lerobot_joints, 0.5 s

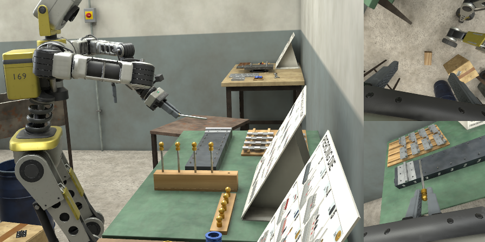R joints 80 5 -101 99 32 -103 -59, 479 1 117, 73 -26 -63, -39 -92 -7, 13. L joints 90 76 -93 134 -92 88 -22, 308 275 144, 0 0 -100, -99 -17 0, 110. Torso joints 429. Base. Camera 270 -1882 511, 12 97 -22, 99 -13 -5
{"right_j1.pos": 79.5, "right_j2.pos": 4.6, "right_j3.pos": -101.4, "right_j4.pos": 99.5, "right_j5.pos": 32.3, "right_j6.pos": -103.4, "right_j7.pos": -59.3, "right_grip.pos": 12, "left_j1.pos": 90.4, "left_j2.pos": 76.5, "left_j3.pos": -93.0, "left_j4.pos": 134.3, "left_j5.pos": -91.6, "left_j6.pos": 88.4, "left_j7.pos": -22.4, "left_grip.pos": 100, "t1.pos": 429.2, "forward.pos": 0.0, "left.pos": 0.0, "turn_left.pos": 0.0}

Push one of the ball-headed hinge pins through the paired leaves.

{"right_j1.pos": 71.9, "right_j2.pos": -10.2, "right_j3.pos": -110.9, "right_j4.pos": 81.1, "right_j5.pos": 24.3, "right_j6.pos": -99.9, "right_j7.pos": -58.7, "right_grip.pos": 0, "left_j1.pos": 90.4, "left_j2.pos": 76.5, "left_j3.pos": -93.0, "left_j4.pos": 134.3, "left_j5.pos": -91.6, "left_j6.pos": 88.4, "left_j7.pos": -22.3, "left_grip.pos": 100, "t1.pos": 429.3, "forward.pos": 0.3, "left.pos": 0.0, "turn_left.pos": 0.0}
